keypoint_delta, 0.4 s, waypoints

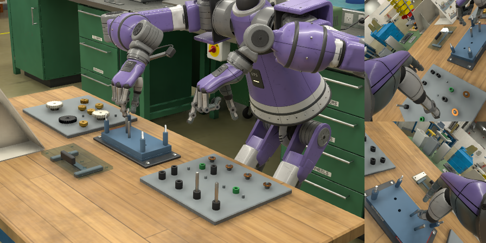R -142 551 1587, -4 100 -4, -51 -6 -86, 12, tips 16 28 124, 16 66 125, 7 43 70, -10 41 63. L 77 500 1397, 0 100 0, 97 0 24, 70, tips 15 12 123, 15 -101 125, 7 -44 74, -10 -40 66. Base. Camera 662, 0 34 94, 100 -1 0

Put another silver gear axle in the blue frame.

R500498500503500504498499497t499499501i499501500m500500503r500500502 L501500500494500500503499500t500500500i500496498m500500499r500500500 B499500500
